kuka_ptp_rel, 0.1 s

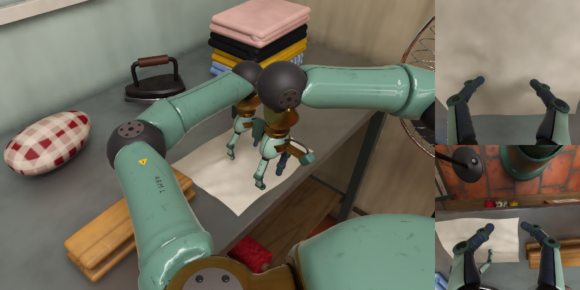R joints 114 7 -81 103 105 -98 -36, 328 72 111, 0 -1 -100, -70 71 0, 32, tips 0 -22 97, 0 21 97. L joints 102 30 -87 82 90 -93 -1, 496 99 26, 0 0 -100, -61 79 0, 56, tips 0 33 96, 0 -33 97. Torso joints 198. Camera -78 164 531, 76 -1 -65, -2 -100 -1

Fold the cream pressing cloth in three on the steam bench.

R: PTP_REL {A1 -1.02, A2 -0.85, A3 -1.03, A4 -1.38, A5 -1.41, A6 0.74, A7 -0.86}
L: PTP_REL {A1 0.21, A2 2.26, A3 0.14, A4 0.94, A5 0.01, A6 -0.74, A7 -0.29}
L: GRIP(41.5)
L: SET_thumb({thumb_x 0.0, thumb_y -1.6, thumb_z 0.1})
L: SET_index({index_x 0.0, index_y 4.8, index_z -0.1})
